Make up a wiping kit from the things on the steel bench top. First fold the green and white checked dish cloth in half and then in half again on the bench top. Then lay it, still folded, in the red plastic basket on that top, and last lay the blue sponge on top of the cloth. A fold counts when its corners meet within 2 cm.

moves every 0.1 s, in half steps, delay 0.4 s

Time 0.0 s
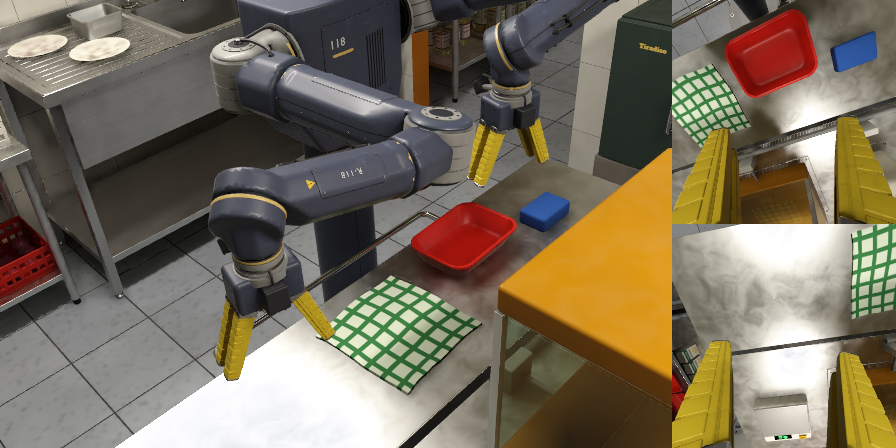C535 R466674418500600500588500548110e527633477 L563675524500600500588500548110e625600583

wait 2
R497500499
R494498499499502503500
R491496497499502506500
R488494496497504507500
R482490495497504507500
R478488493497506509500
R475486493496506512500
R473486492496508515500
R470482492496508515500e489528491
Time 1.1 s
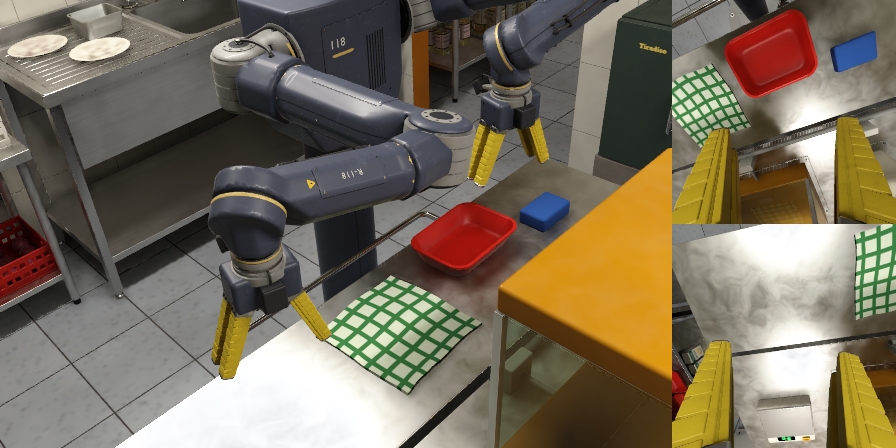C535 R465673418497600499589503546110e527634477 L563675524500600500588500548110e625600583

R469478490494508516500
R466476489494510519500
R466474489493510522500
R466470489492510523500e484538491
R466466489490510524500e484542491
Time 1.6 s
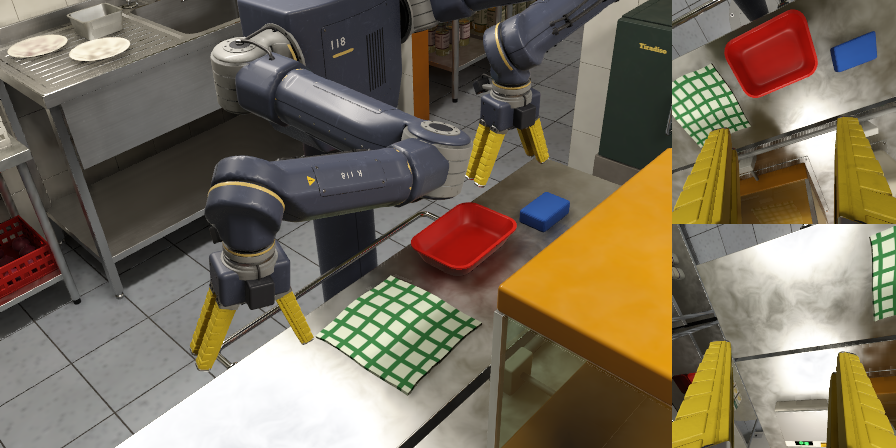C535 R457669416485599496590516540110e524640475 L563675524500600500588500548110e625600583

R467462491491512526500e482542491
R470460492489512527500e480542492
R472456490489512530500e480546492
R477454492486510532500e479548495
R482450491486510532500e478550496
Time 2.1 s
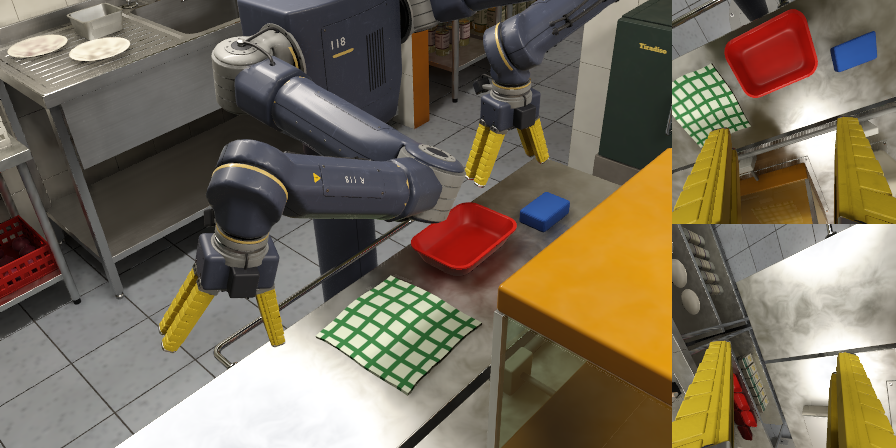C535 R448661413465593491588536530110e520649472 L563675524500600500588500548110e625600583

R487448492485510535500e472552495
R493448493483510536500e471556496
R501448494482508537500e470558499
R511446495481506540500e468558500
R521448495480504541500e465560502
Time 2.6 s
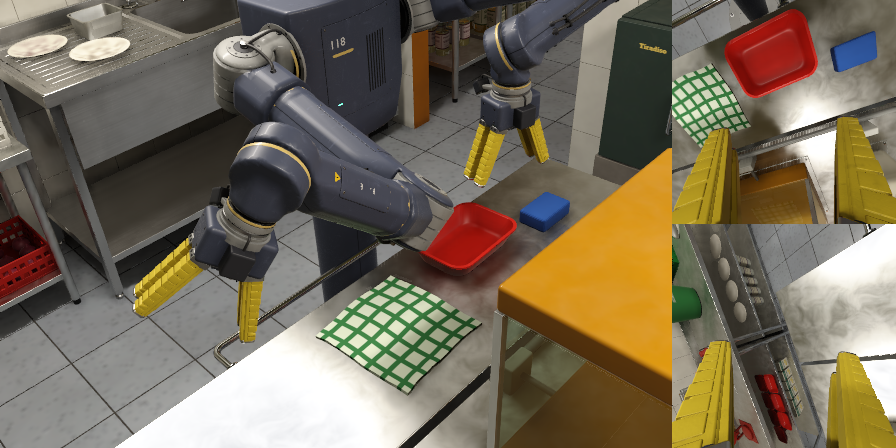C535 R442648411440579487577562515110e515661471 L563675524500600500588500548110e625600583

R530452498480504541500e463562503
R540456499478502542500e460562506
R550460499477498545500e457562505
R562466501477496545500e454562507
R568474504479494546500e449562506
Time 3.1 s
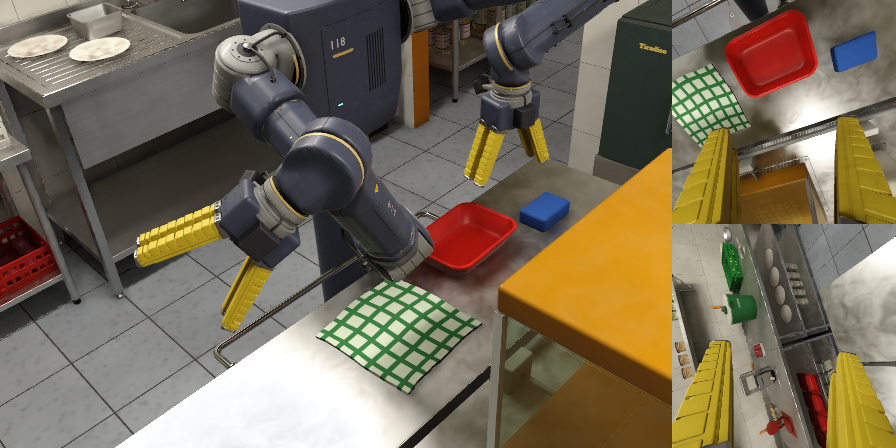C535 R445634409416551480552585499110e506676471 L563675524500600500588500548110e625600583

R572482506480492548500e441562507
R572488509485490552500e430562504
R567490512489492558500e414558499
R559494515497496566500e395552492
R549498515504500570500e382542487
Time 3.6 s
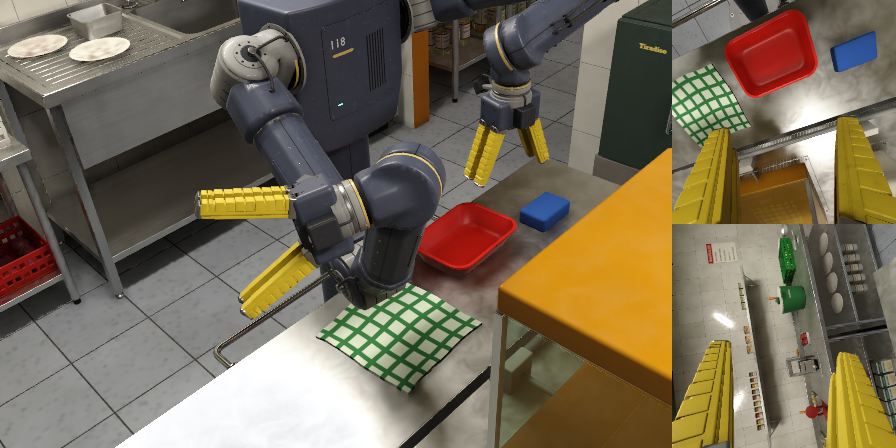C535 R460625410405509471515597481110e494692473 L563675524500600500588500548110e625600583

R536502514509506569500e375530484
R529506514511512568500e374518483
R524510513512518567500e375506484
R524518513512520567500e373498485
R525524515511524568500e374488487
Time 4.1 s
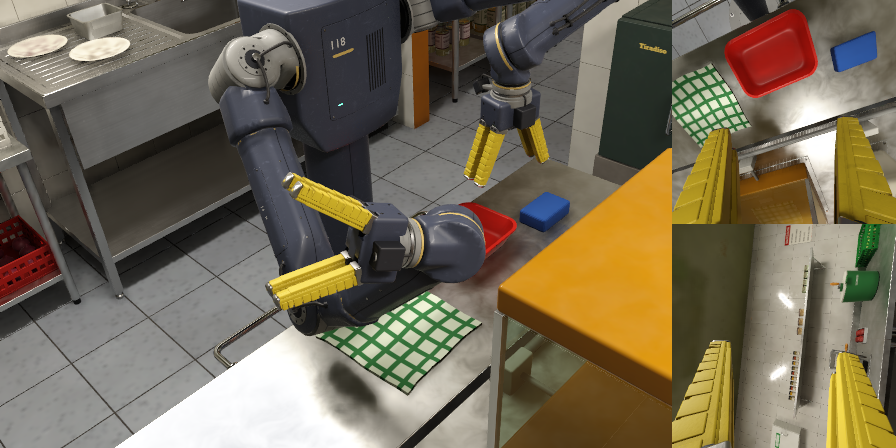C535 R477624413416457467463590478110e468704472 L563675524500600500588500548110e625600583

R525532519508526568500e377480490
R525536526503528568500e379472491
R525538536495528567500e382462491
R525534553482530566500e391450490
R527528578467530564500e400438486
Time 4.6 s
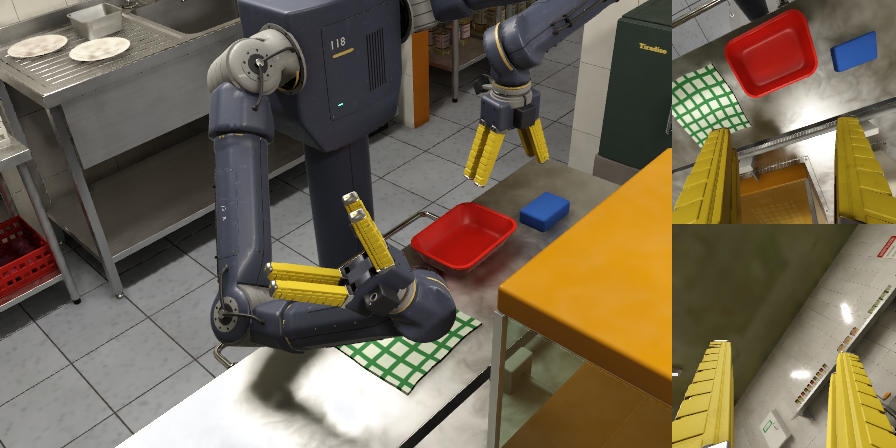C535 R484629417450419471415553496110e436703469 L563675524500600500588500548110e625600583

R527520603449528557500e415430483
R524516615437520546500e434432482
R519516616432514535500e451436483
R512524613432508528500e463442485
R506534608431502523500e468446486
